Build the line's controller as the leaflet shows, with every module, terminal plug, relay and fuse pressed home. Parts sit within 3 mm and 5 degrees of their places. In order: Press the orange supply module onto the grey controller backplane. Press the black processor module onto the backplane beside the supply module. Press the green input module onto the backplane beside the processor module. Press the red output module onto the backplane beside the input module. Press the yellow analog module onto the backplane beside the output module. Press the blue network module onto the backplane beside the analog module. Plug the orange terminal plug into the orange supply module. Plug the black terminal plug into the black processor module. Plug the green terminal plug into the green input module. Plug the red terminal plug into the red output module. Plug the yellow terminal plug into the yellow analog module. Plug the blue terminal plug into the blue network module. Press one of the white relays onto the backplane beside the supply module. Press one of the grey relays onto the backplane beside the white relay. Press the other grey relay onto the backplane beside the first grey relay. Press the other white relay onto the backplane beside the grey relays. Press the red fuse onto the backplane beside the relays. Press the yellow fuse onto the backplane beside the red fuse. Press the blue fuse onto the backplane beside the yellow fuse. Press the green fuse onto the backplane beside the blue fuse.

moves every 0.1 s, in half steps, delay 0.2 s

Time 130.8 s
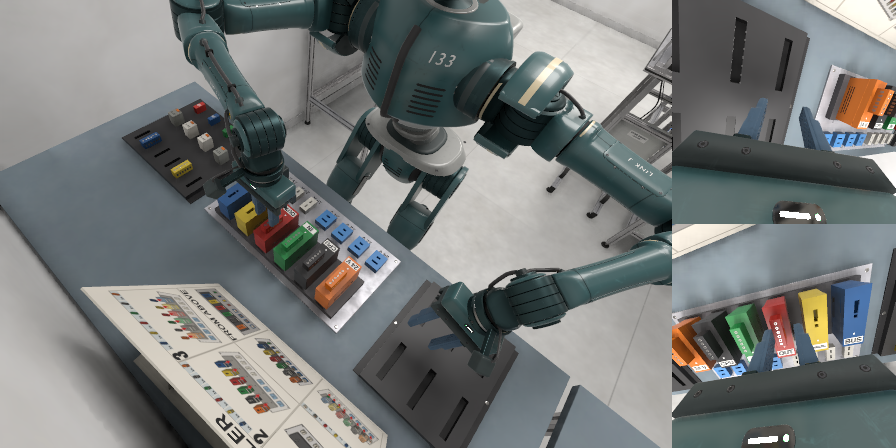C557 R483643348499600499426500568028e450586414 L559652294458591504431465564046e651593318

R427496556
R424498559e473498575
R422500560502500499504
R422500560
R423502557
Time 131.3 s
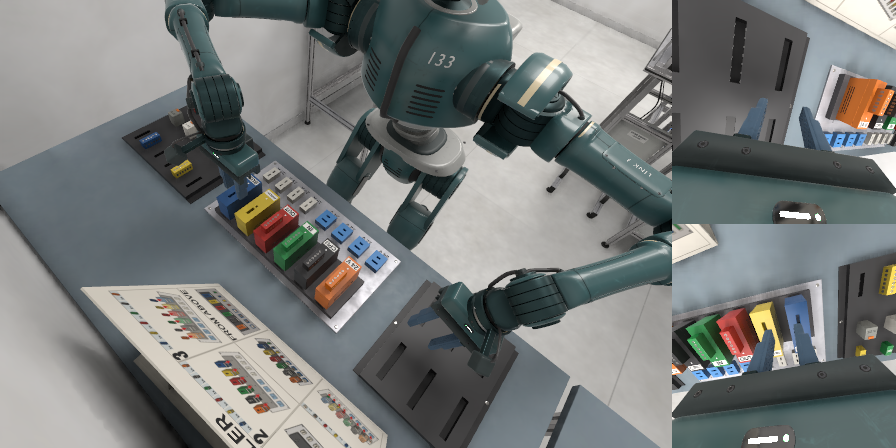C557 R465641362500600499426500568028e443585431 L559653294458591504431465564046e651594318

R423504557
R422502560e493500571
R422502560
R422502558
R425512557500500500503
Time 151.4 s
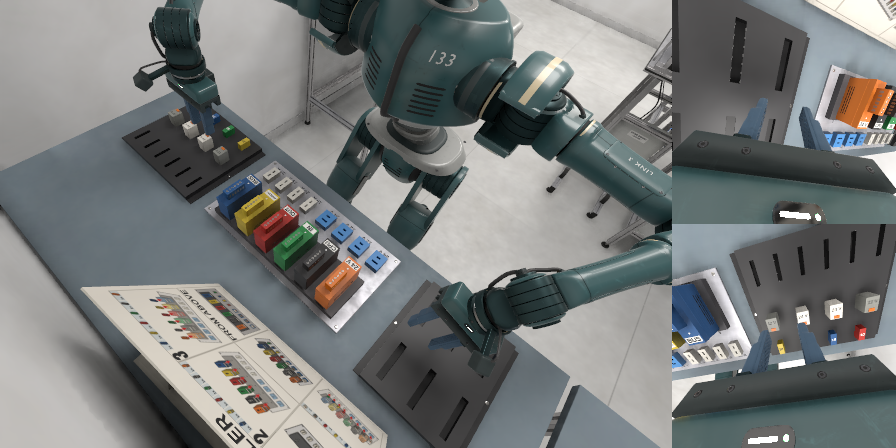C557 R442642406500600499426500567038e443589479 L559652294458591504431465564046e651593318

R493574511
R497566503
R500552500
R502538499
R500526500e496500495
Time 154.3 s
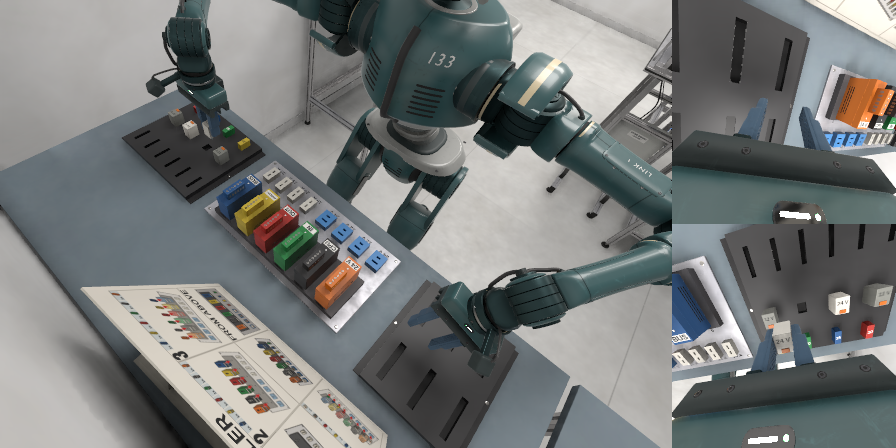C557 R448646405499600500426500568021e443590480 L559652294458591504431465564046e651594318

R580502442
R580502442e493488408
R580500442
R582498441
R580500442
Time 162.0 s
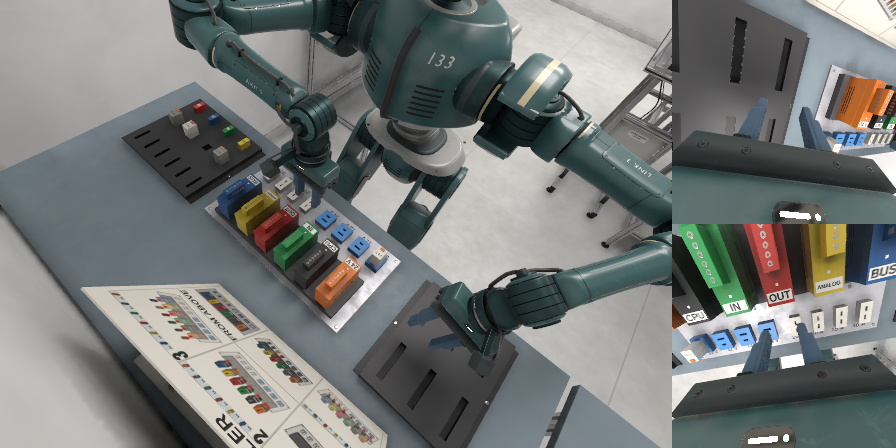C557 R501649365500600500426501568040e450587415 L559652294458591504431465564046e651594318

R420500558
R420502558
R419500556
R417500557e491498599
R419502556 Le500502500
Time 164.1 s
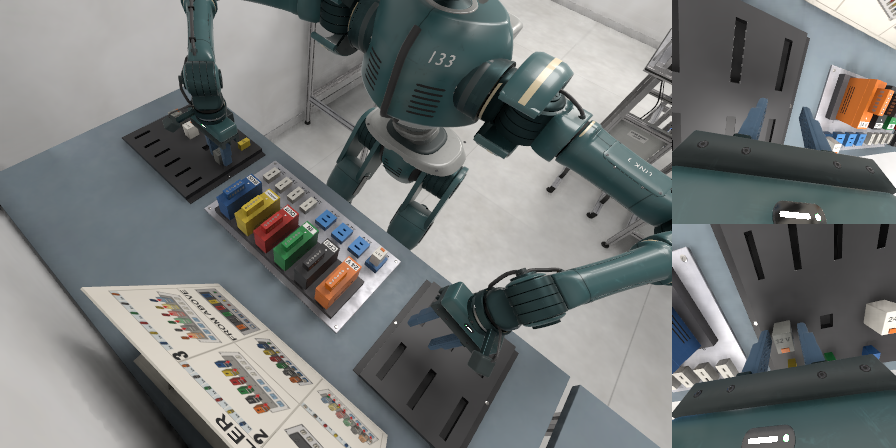C557 R450663402500600500426500568037e442594475 L559652294458591504431465564046e651593318

hold
hold
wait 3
R497494499
R498486501
R500474500
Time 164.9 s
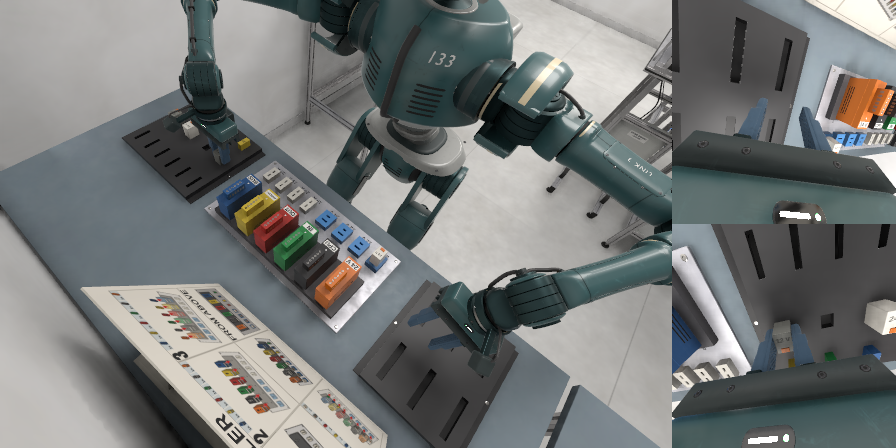C557 R450663401500600500426500568021e442594475 L559652294458591504431465564046e651593318

R502462499
R504448499
R509440495
R530446480e495478476
R553456463
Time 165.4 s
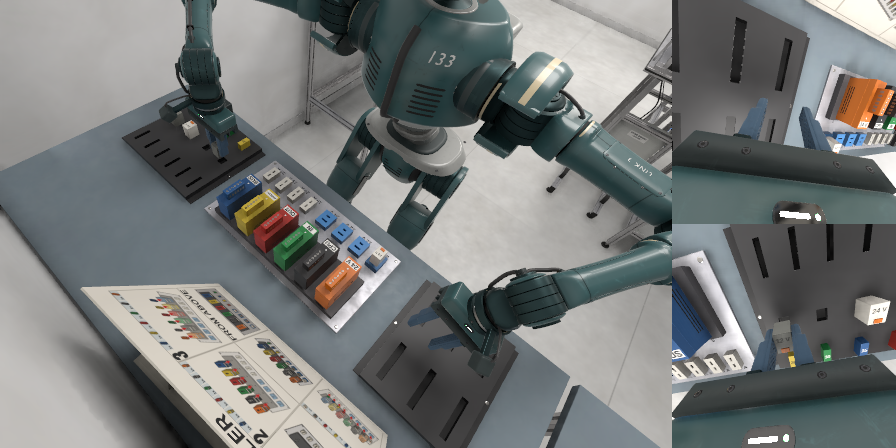C557 R450655401500600500426500567021e442592475 L559652294458591504431465564046e651593318

R572476448
R581494444
R587500442e494486408
R585500444 Le500502500
R585498442
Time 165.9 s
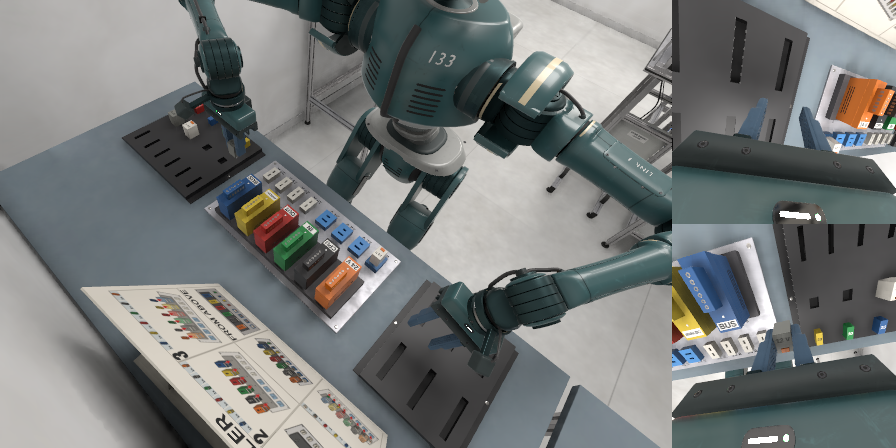C557 R465646391499600500426499568021e439588461 L559652294458591504431465564046e651593318

R583500445
R585502444
R585498444
R587498442
R587498442
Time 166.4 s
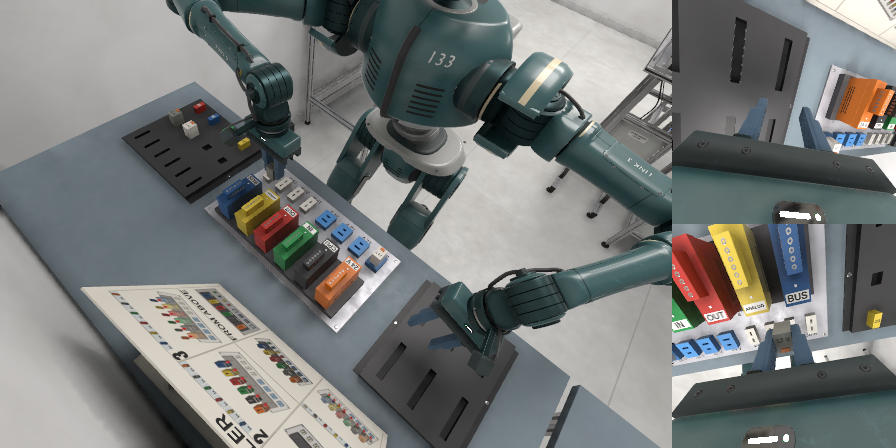C557 R487646376499600500426499568021e442585435 L558652294458591504431465564046e651593318

R587500442
R584500441
R584500441e563496418
R585500442
R583502443
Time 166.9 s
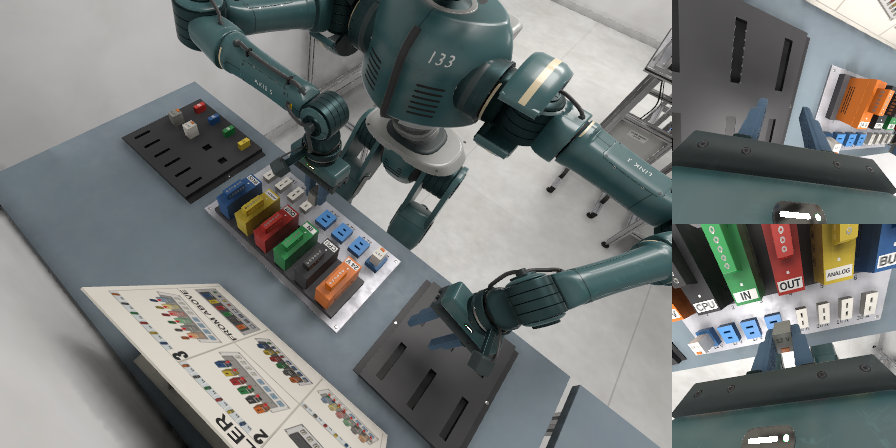C557 R510646361499600500426499568021e454585409 L559652294458591504431465564046e651593318

R578506447
R560524458
R542540472
R521548485
R506540494
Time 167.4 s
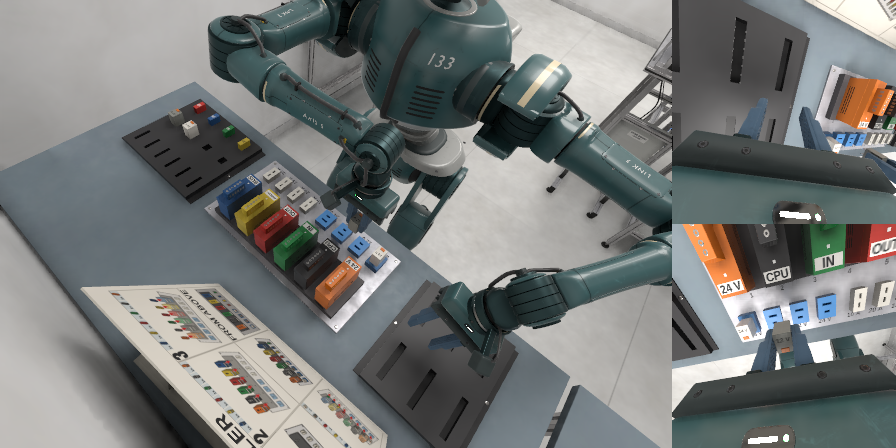C557 R530648347499600500426499568021e471587392 L559652294458591504431465564046e651594318

R502530499
R502518499
hold
R498502501
hold
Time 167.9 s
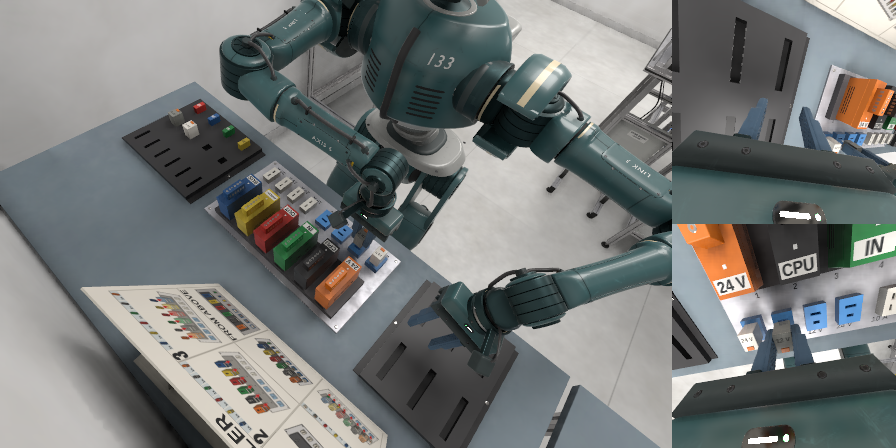C557 R534657345500600500426500568021e474592389 L559652294458591504431465564046e651594318

hold
R500504500e500494500
R498508501
R500508500
R501506502
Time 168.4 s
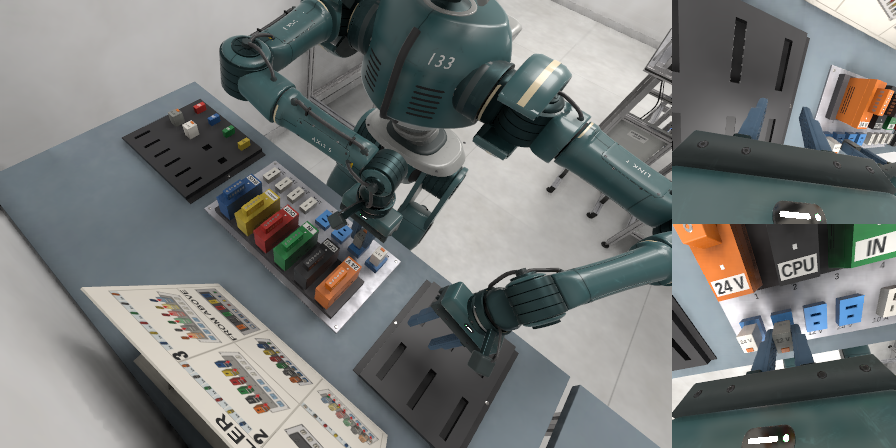C557 R533658345500600500426500568021e474592389 L559652294458591504431465564046e651594318

R500504500
R500506500
R500506500
R498508501
R498508501
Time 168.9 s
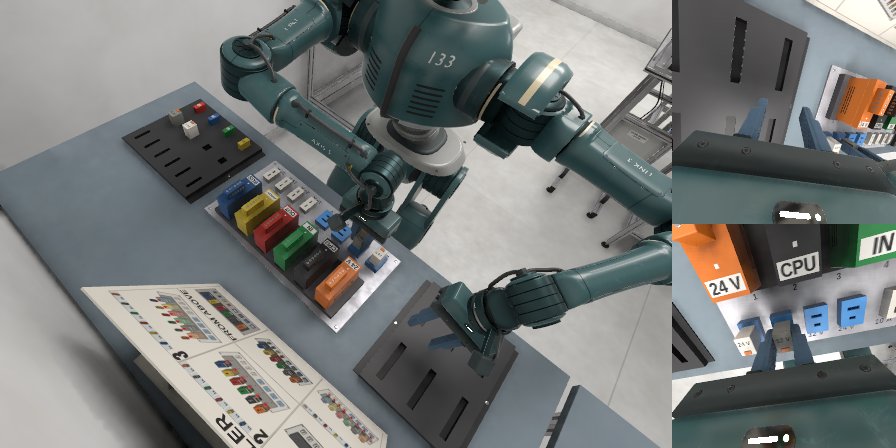C557 R533660345500600500426500568021e474592389 L559652294458591504431465564046e651593318

R498510501
R498512501
R498514501
R498514501
R498516501
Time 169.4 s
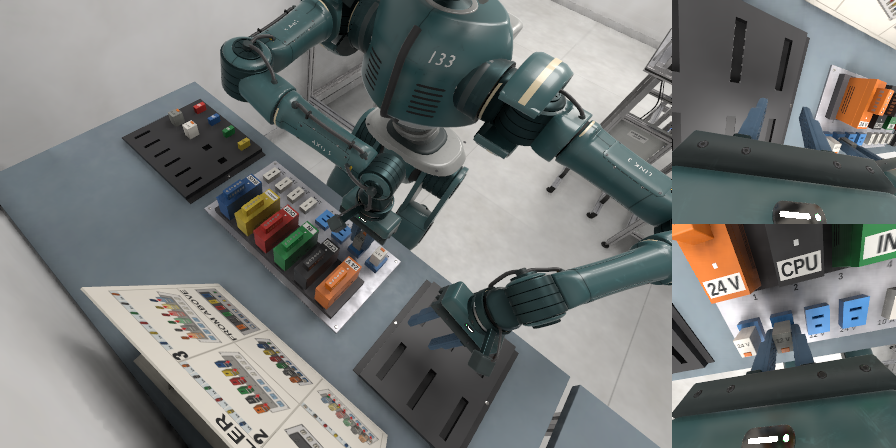C557 R533660345500600500426500568021e474593389 L559652294458591504431465564046e651593318

R498516501
R496516501
R496516501
R496518501
hold
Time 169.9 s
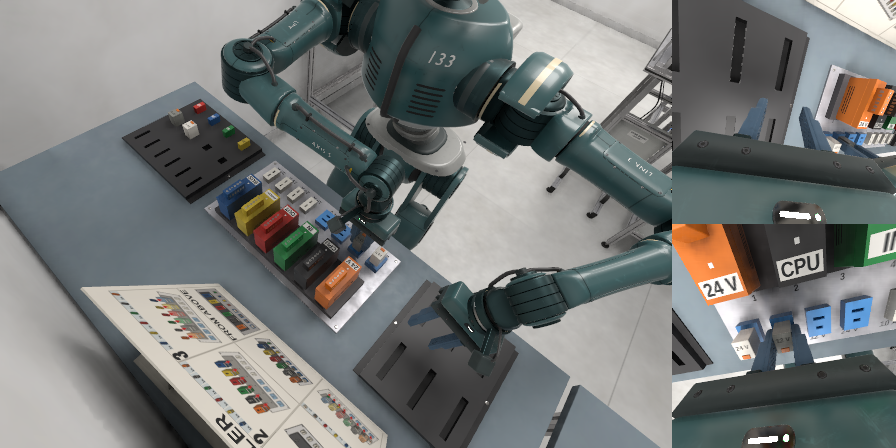C557 R533662345500600499426500567021e474594389 L559652294458591504431465564046e651593318

hold
R498512501
R498506501
R498502501
R498498501
R498496501
hold
hold
R498496501500500500515
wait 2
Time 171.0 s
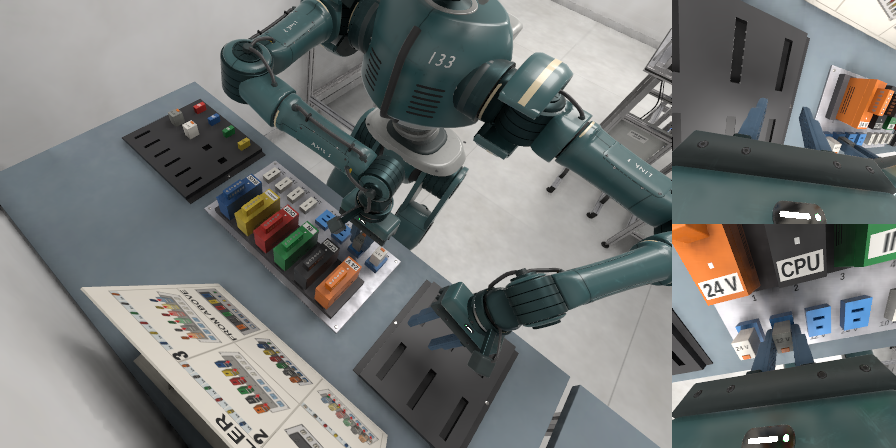C557 R533662345500600500426500567021e474594389 L559652294458591504431465564046e651593318

R500500500
hold
hold
R500492500
R500480500
R498466501
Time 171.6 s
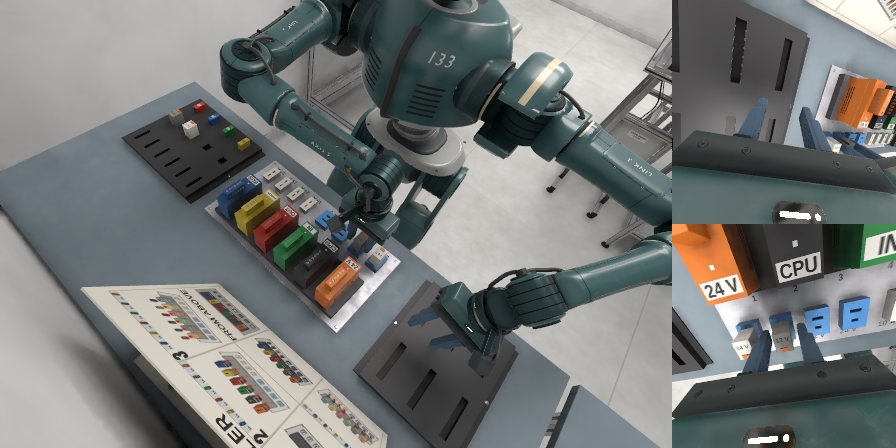C557 R533661345500600500426500568036e474593389 L559652294458591504431465564046e651593318

R495456504
R481452514
R463456528
R440474544e445476546
R427492554 Le500498500
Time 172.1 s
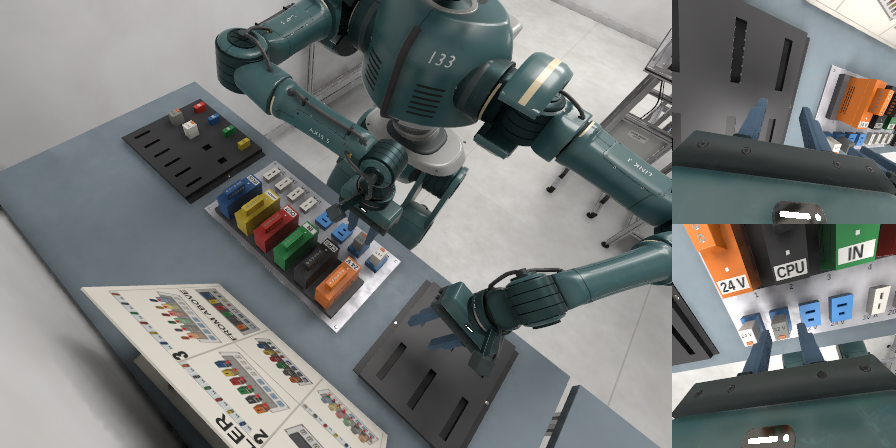C557 R532652346500600500426500567036e472589391 L559652294458591504431465564046e651593318

R420500560
R418500561
R421504562
R420502560
R420500560
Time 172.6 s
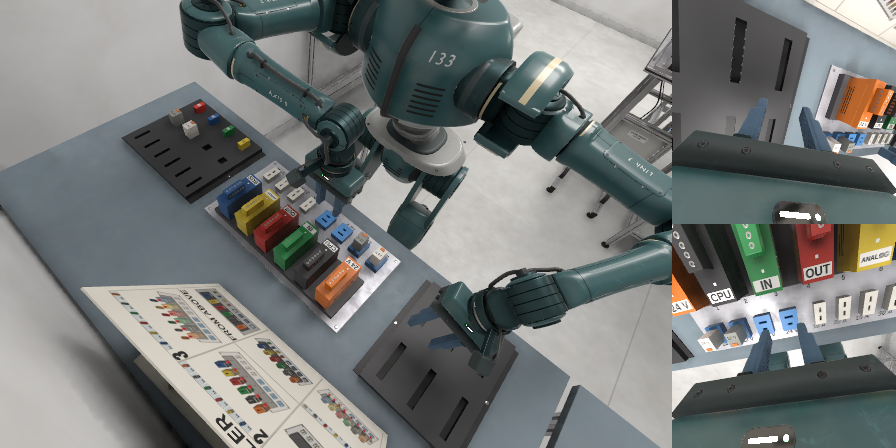C557 R513649360500600499426501567036e455585408 L559652294458591504431465564046e651593318

R420500558
R420500560
R420500560503500501504
R418498561
R418498561
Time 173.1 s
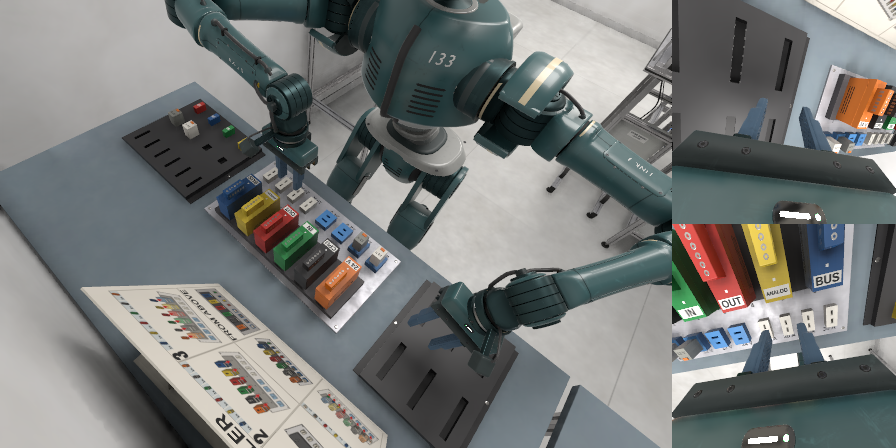C557 R491649376500600499426501567036e442586433 L559652294458591504431465564046e651593318

R418500561500500500497e495500606
R420502560 Le500500500
R420500558
R418498559
R420502558
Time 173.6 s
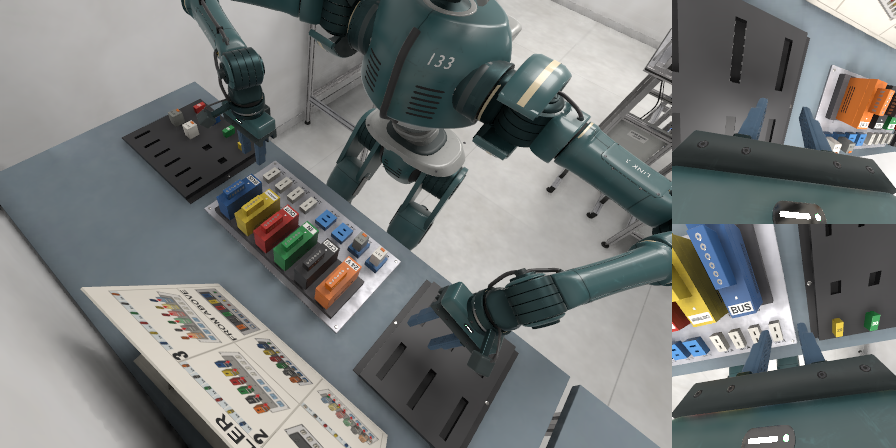C557 R470649393500600499426501567037e439587461 L559653294458591504431465564046e651594318

R418500559
R416500561
R416500561
R418500559
R418500559
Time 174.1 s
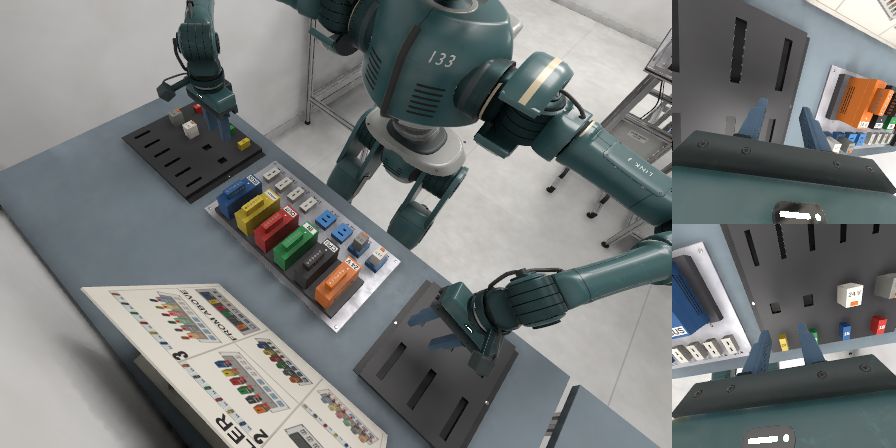C557 R448648408500600499426501567037e445590484 L559652294458591504431465564046e651593318

R420500558
R420502558
R425510555
R433524548
R458542532
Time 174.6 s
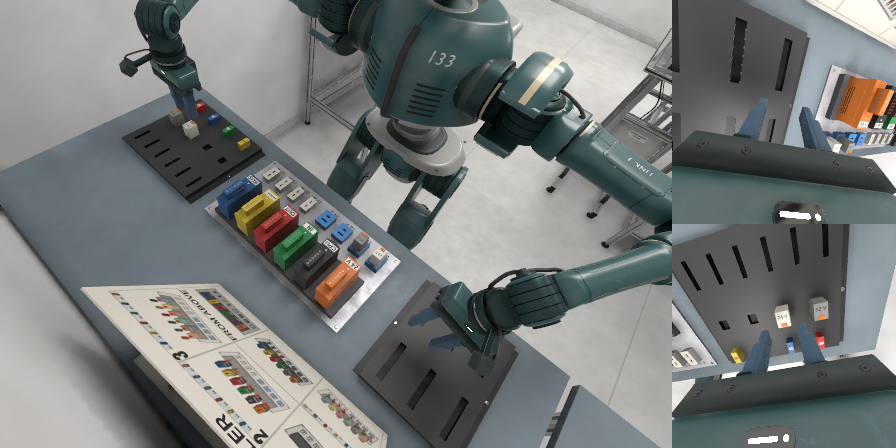C557 R427649424500600500426501567037e451592496 L559652294458591504431465564046e651593318

R482552516
R495550506
R500542500
R502528499
R500516500
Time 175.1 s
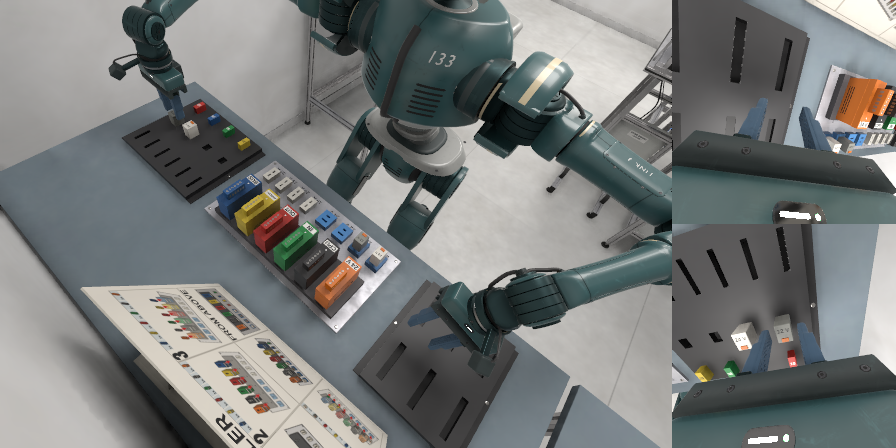C557 R417659432500600500426500567037e452593498 L559652294458591504431465564046e651593318

R500506500
hold
hold
R500500500500500500463
hold
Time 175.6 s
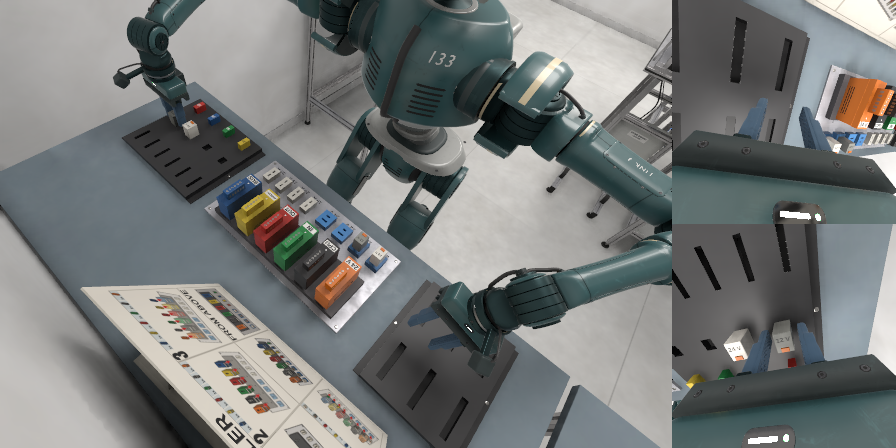C557 R417663432500600500426500567037e452593497 L559652294458591504431465564046e651593318

hold
hold
hold
hold
hold
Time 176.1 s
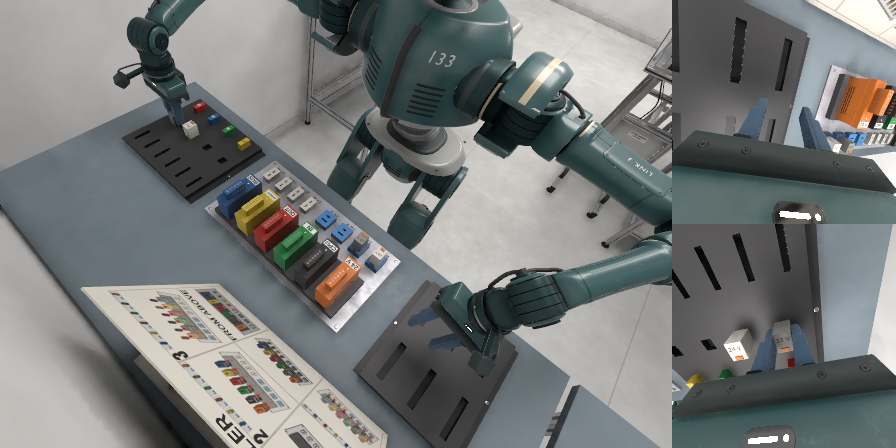C557 R417663432500600500426500567021e452593497 L559652294458591504431465564046e651593318

hold
R500494500
R500488500
R499474498
R501462497
R503448497
R509440495
R529444478
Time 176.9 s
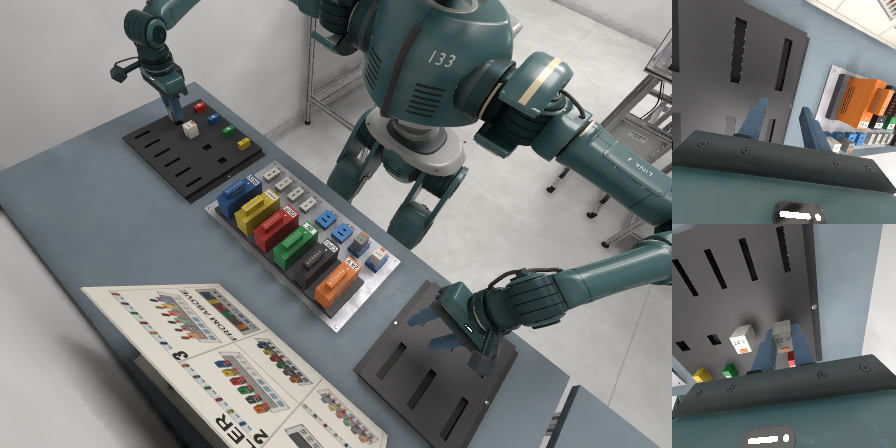C557 R417658432500600500426500567021e452593498 L559652294458591504431465564046e651593318

R551456461
R569474447
R578490442
R581500444e481488466 Le500502500
R582500441
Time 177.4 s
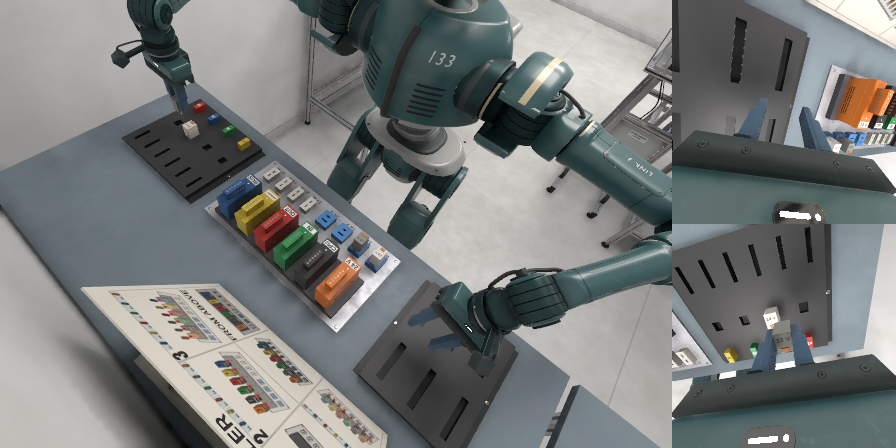C557 R427646424500600500426500567021e451592496 L559652294458591504431465564046e651593318

R582498439
R584502441
R584502439
R584502439e476486424
R584500439
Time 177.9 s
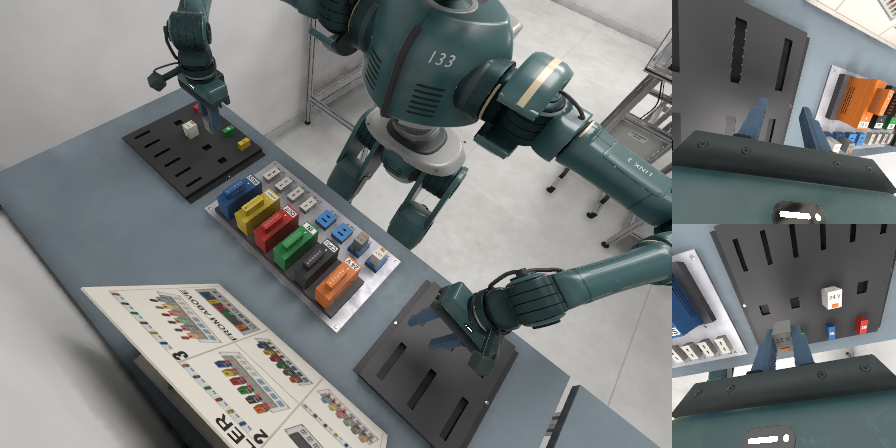C557 R448646409499600500426500567021e445589483 L559652294458591504431465564046e651593318

R584500439
R584500441
R586500440
R584500439e503486394
R582500439
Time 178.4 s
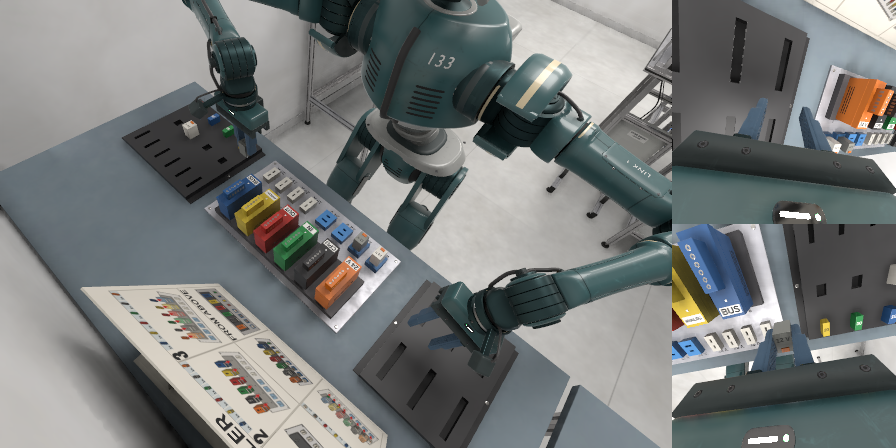C557 R471646392500600500426500567021e439587460 L558652294458591504431465564046e651594318

R582500441
R582500441
R582498439
R582498439
R582500441e548492406
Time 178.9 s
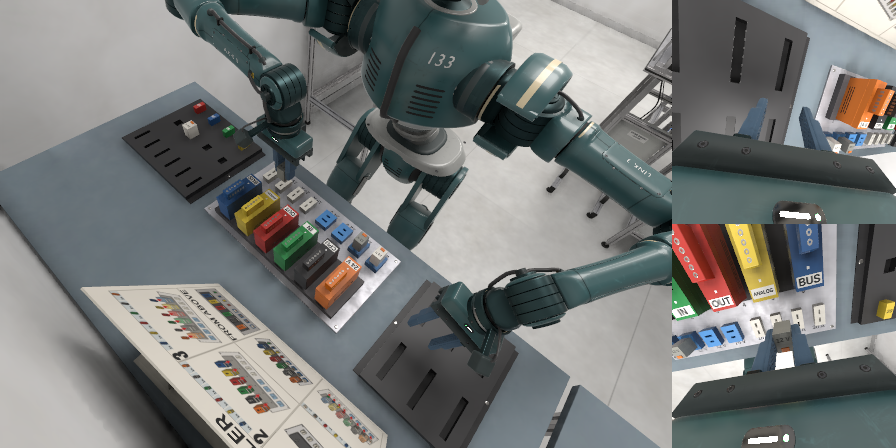C557 R493646376500600500426500567021e443584431 L559652294458591504431465564046e651594318

R580500442
R580502442
R576508447
R560524458
R539540471
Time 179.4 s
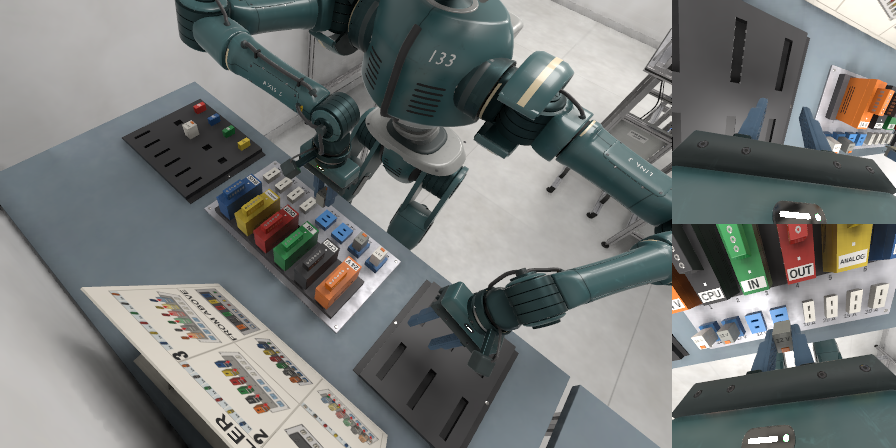C557 R514646360500600500426500568021e456584406 L559653294458591504431465564046e651593318

R519546486
R506540494
R502530499
R500518500
R500508500
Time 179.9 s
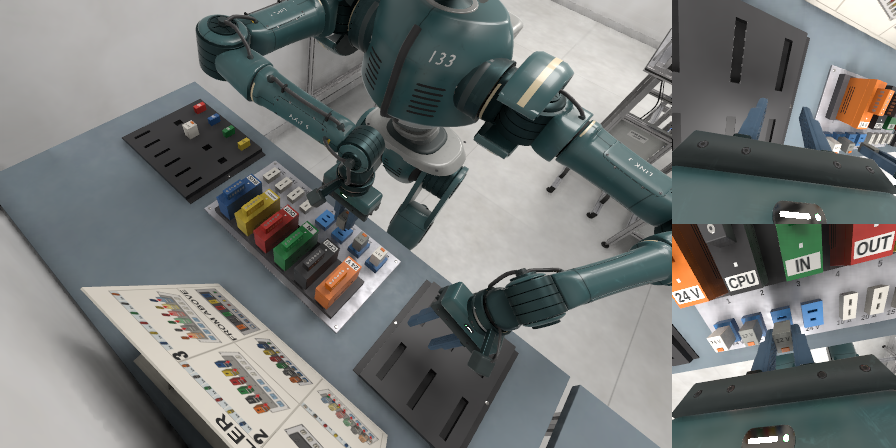C557 R524655354500600500426500567021e464589397 L559652294458591504431465564046e651593318

hold
hold
hold
R499502498
R501506496
R501508497
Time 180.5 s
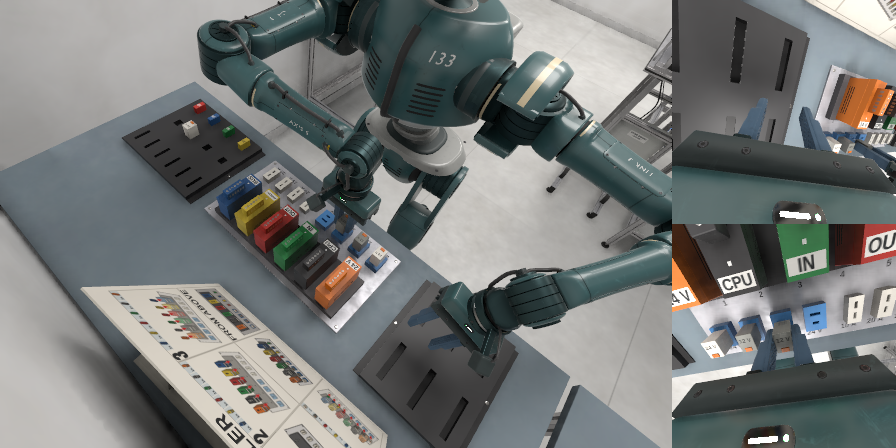C557 R524658353500600500426500567021e464591397 L559652294458591504431465564046e651593318

R500506500
R500506500
R500506500
R500506500
R500508500
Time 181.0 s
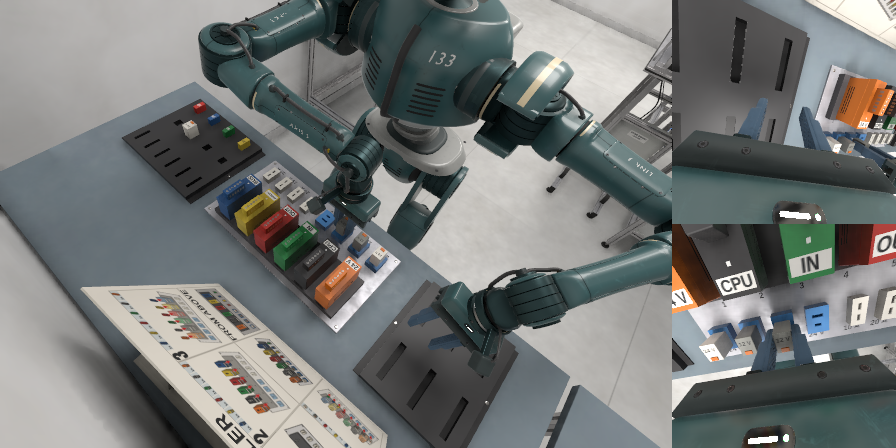C557 R524659353500600500426500567021e465592397 L559652294458591504431465564046e651593318

R498508501
R498510501
R500512500
R500512500
R500514500
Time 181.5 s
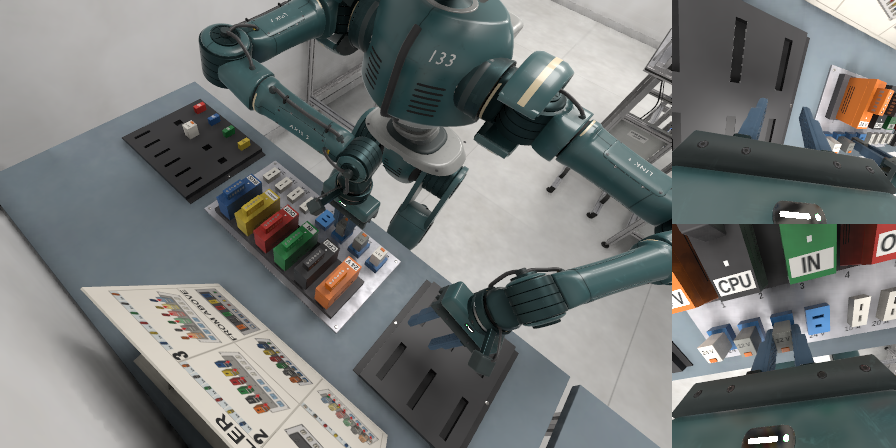C557 R524660353500600500426500567021e465592397 L559652294458591504431465564046e651593318

R500516500
R500516500
R500514500
R500516500
R500518500
hold
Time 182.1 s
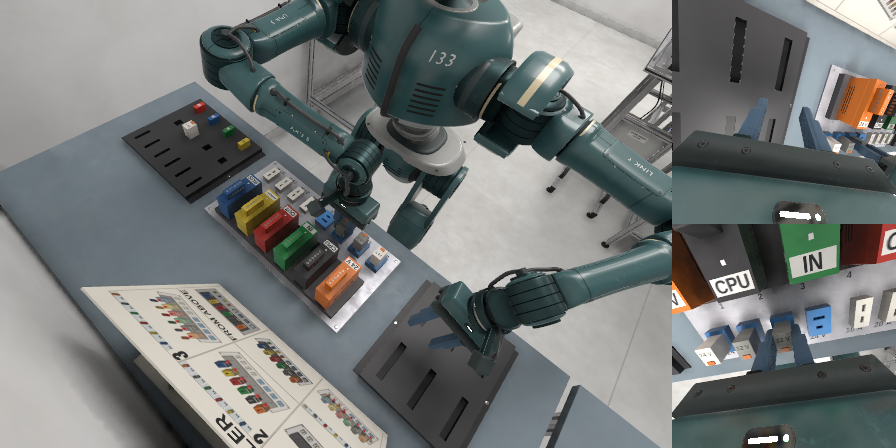C557 R524661353500600500426500567021e465593396 L559652294458591504431465564046e651593318

hold
R499512498
R499506498
R499502498
R499498498
R499496498
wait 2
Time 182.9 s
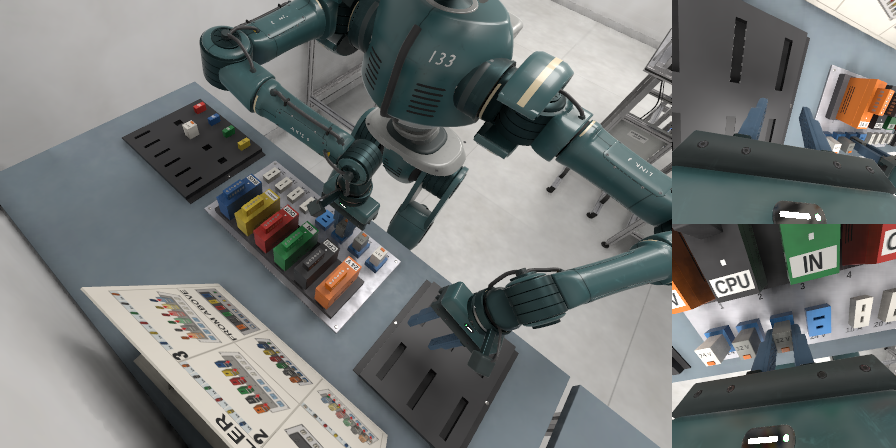C557 R524661353500600500426500567021e465593396 L559652294458591504431465564046e651593318

R499496498500500500515
hold
hold
hold
hold
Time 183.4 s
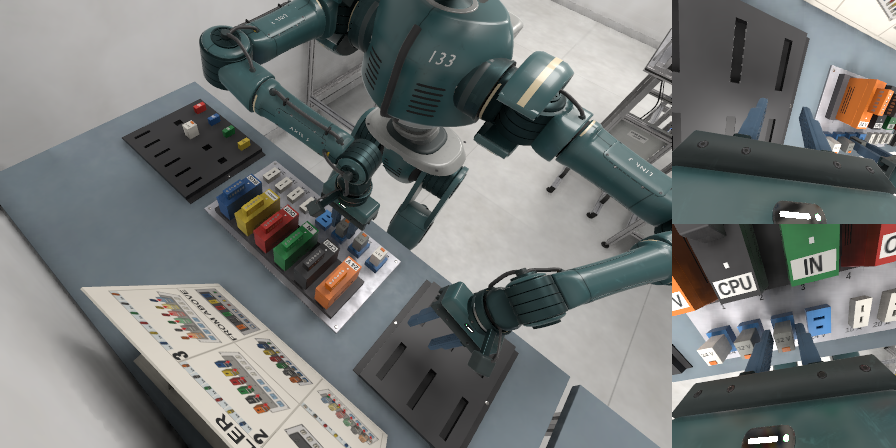C557 R524661353500600500426500567036e465593396 L559652294458591504431465564046e651593318

hold
hold
hold
R501502502
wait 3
R500490500
R498478501
R496464501
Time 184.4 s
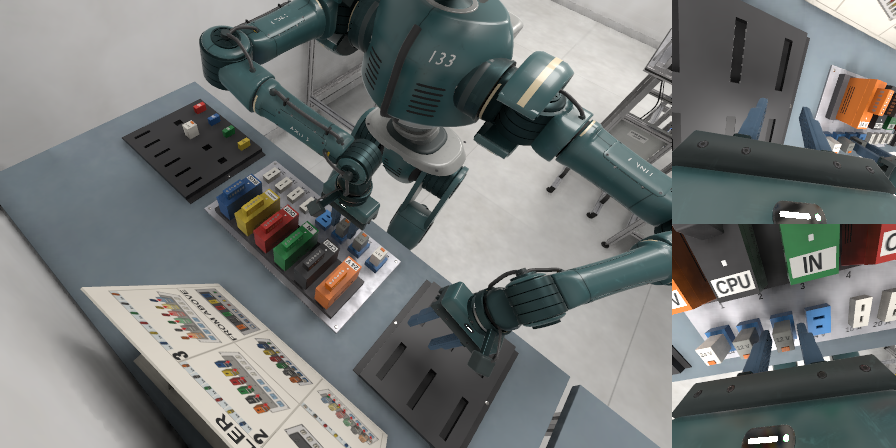C557 R524661353500600500426500567036e465593396 L559652294458591504431465564046e651593318

R493456504
R479452515
R459458529
R436474545e451478557
R421490556
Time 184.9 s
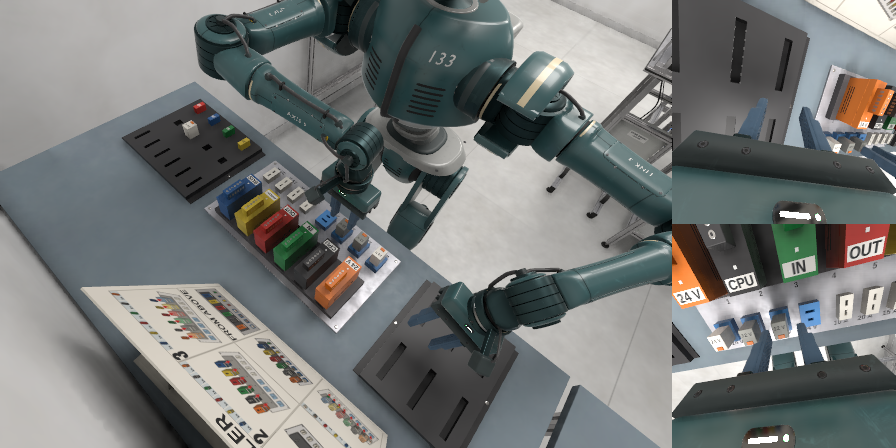C557 R522652355500600500426500567036e462588399 L559652294458591504431465564046e651593318

R414498560
R412500561
R414502560
R414502560e460498600
R416502559
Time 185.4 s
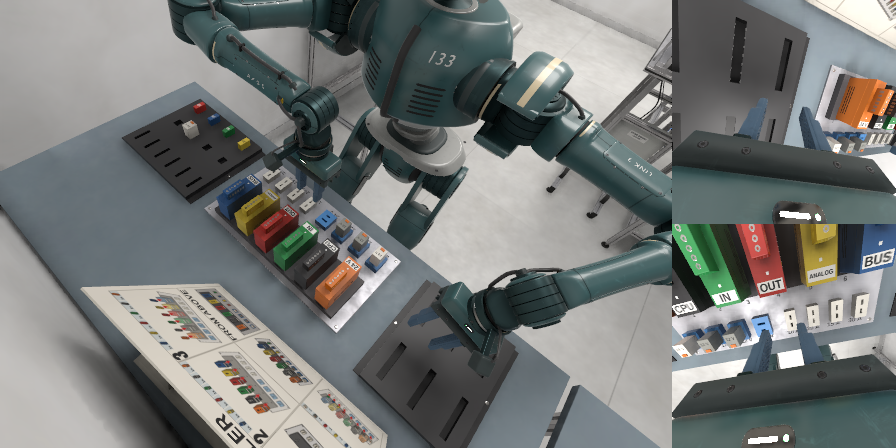C557 R502648369500600500426500567036e447586420 L559652294458591504431465564046e651593318

R416500559501500502505
R414500562
R414498560
R414498560500502500497
R414500562e507502605
